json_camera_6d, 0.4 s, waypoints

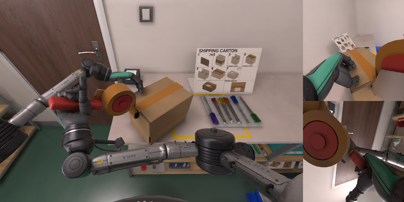R -197 -60 359, 8 -100 -5, -64 -9 77, 45, tips 3 -20 118, 21 42 65, 6 38 66, -6 32 63, -13 27 69. L -68 -36 574, 51 79 36, -80 58 -16, 25, tips 16 -28 124, 21 -68 125, 4 -68 125, -13 -68 122, -28 -71 109. Base. Head 0 45. Camera 1432, 0 -69 -72
{"right": {"position": [-0.197, -0.060, 0.359], "rotation": [0.768, 0.035, 0.640, -0.635, -0.090, 0.767], "gripper": 0.045, "thumb": [0.003, -0.020, 0.118], "index": [0.021, 0.042, 0.065], "middle": [0.006, 0.038, 0.066], "ring": [-0.006, 0.032, 0.063], "little": [-0.013, 0.027, 0.069]}, "left": {"position": [-0.068, -0.036, 0.574], "rotation": [0.332, 0.202, -0.921, -0.796, 0.585, -0.158], "gripper": 0.025, "thumb": [0.016, -0.028, 0.124], "index": [0.021, -0.068, 0.125], "middle": [0.004, -0.068, 0.125], "ring": [-0.013, -0.068, 0.122], "little": [-0.028, -0.071, 0.109]}, "base": [0.000, 0.000, 0.000], "head": [0.000, 0.786]}

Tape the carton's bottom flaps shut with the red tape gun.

{"right": {"position": [-0.196, -0.052, 0.372], "rotation": [0.785, 0.003, 0.620, -0.617, -0.089, 0.782], "gripper": 0.046, "thumb": [0.002, -0.020, 0.118], "index": [0.021, 0.045, 0.062], "middle": [0.005, 0.038, 0.065], "ring": [-0.008, 0.034, 0.059], "little": [-0.006, 0.029, 0.062]}, "left": {"position": [-0.069, -0.029, 0.579], "rotation": [0.335, 0.198, -0.921, -0.799, 0.578, -0.166], "gripper": 0.041, "thumb": [0.011, -0.012, 0.125], "index": [0.021, -0.068, 0.125], "middle": [0.004, -0.068, 0.125], "ring": [-0.013, -0.069, 0.122], "little": [-0.028, -0.071, 0.109]}, "base": [0.000, 0.000, 0.001], "head": [-0.001, 0.785]}
